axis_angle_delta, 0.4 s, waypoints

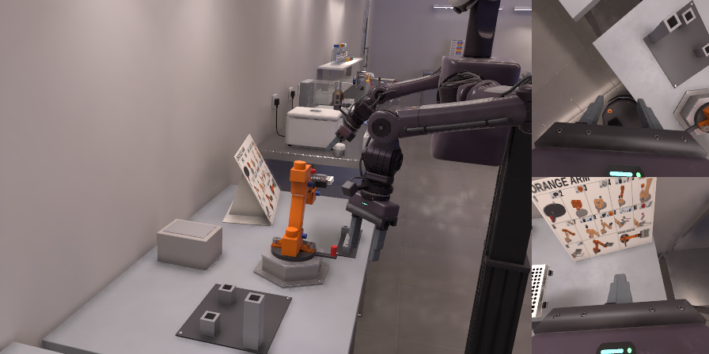R 534 -406 1070, 61 5 -79, 9 -100 0, 0. L 228 480 1063, 8 10 -99, 80 -60 1, 60. Base. Camera 82 1498 1525, 34 -90 -29, -93 -36 4

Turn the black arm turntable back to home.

right position: 0.5 -0.7 -0.4; rotation: 0.92 0.39 0.06 0.9
left position: 0.5 -0.7 0.2; rotation: 0.98 0.16 -0.09 0.5
base: 5.6 -8.3 0.0
